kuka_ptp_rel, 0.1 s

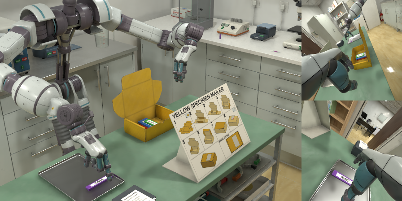R joints 101 60 -105 79 72 -37 32, 828 -482 949, 0 0 -100, 100 -1 0, 84, tips 21 -13 152, 22 129 153, 9 54 93. L joints 57 52 -30 105 91 -79 -35, 652 246 1083, 3 -8 -100, -32 94 -9, 44, tips 21 -26 153, 30 -90 155, 6 -90 154. Torso joints 529. Base. Camera 1962 -1328 1905, -63 65 -42, 72 69 -2

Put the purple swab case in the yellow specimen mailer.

R: PTP_REL {A1 -0.10, A2 -0.04, A3 0.01, A4 -0.06, A5 -0.05, A6 0.08, A7 0.03}
R: GRIP(66.6)
R: SET_thumb({thumb_x 0.1, thumb_y 3.1, thumb_z 0.2})
R: SET_index({index_x 0.3, index_y -3.4, index_z -0.2})
L: GRIP(44.1)
